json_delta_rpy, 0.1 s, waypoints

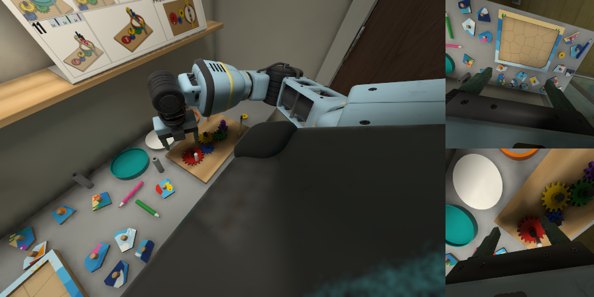R 491 -266 831, 12 -8 -99, -58 -82 0, 86. L 491 249 1003, 0 0 -100, 0 100 0, 110. Base. Head -55 52. Camera 178 -61 1241, 36 -51 -78, -82 -58 0

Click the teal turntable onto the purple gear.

{"right": {"position": {"x": 53.7, "y": 57.5, "z": -3.7}, "rotation": {"roll": -5.0, "pitch": -6.9, "yaw": 9.0}}, "left": {"position": {"x": -1.0, "y": -0.1, "z": 0.9}}, "base": {"forward": 0.5, "left": -0.2, "turn_left": 0.0}, "head": {"pan": 0.2, "tilt": -0.1}}
